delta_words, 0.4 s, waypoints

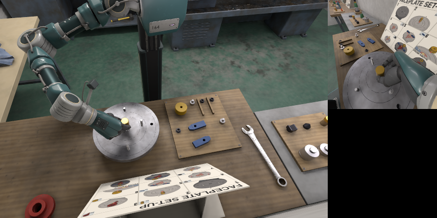R -138 630 373, 32 83 46, 78 4 -62, 13, tips 15 26 124, 15 64 126, 7 45 62, -11 43 56, -22 42 50. Base. Camera 734, 2 82 58, 100 -2 0

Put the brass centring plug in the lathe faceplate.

R down 15 tipaway 0 close 13t503522493i504478492m500500500r500500500l500500500 B500500500
